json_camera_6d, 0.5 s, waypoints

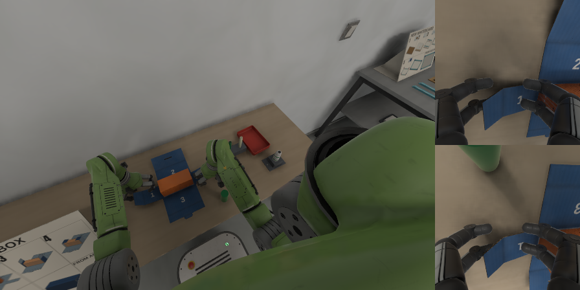R -39 154 782, -17 53 83, -88 29 -37, 44, tips 18 -30 131, 18 30 131, -18 30 131, -18 -30 131. L -327 203 746, 14 53 84, 89 -44 13, 44, tips 18 30 130, 18 -29 130, -18 -30 131, -18 30 130. Base. Camera 751, 0 -56 -83
{"right": {"position": [-0.039, 0.154, 0.782], "rotation": [0.436, 0.797, -0.419, -0.884, 0.290, -0.367], "gripper": 0.044, "thumb": [0.018, -0.030, 0.131], "index": [0.018, 0.030, 0.131], "middle": [-0.018, 0.030, 0.131], "ring": [-0.018, -0.030, 0.131]}, "left": {"position": [-0.327, 0.203, 0.746], "rotation": [-0.438, -0.726, 0.530, 0.889, -0.439, 0.132], "gripper": 0.044, "thumb": [0.018, 0.030, 0.130], "index": [0.018, -0.029, 0.130], "middle": [-0.018, -0.030, 0.131], "ring": [-0.018, 0.030, 0.130]}, "base": [0.000, 0.000, 0.000]}

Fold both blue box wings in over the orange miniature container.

{"right": {"position": [-0.054, 0.141, 0.753], "rotation": [0.410, 0.891, -0.194, -0.869, 0.317, -0.380], "gripper": 0.044, "thumb": [0.018, -0.030, 0.131], "index": [0.018, 0.029, 0.131], "middle": [-0.018, 0.030, 0.131], "ring": [-0.018, -0.030, 0.131]}, "left": {"position": [-0.314, 0.178, 0.721], "rotation": [-0.437, -0.689, 0.578, 0.885, -0.444, 0.139], "gripper": 0.044, "thumb": [0.018, 0.031, 0.130], "index": [0.018, -0.030, 0.130], "middle": [-0.018, -0.029, 0.130], "ring": [-0.018, 0.030, 0.130]}, "base": [0.000, 0.000, 0.000]}
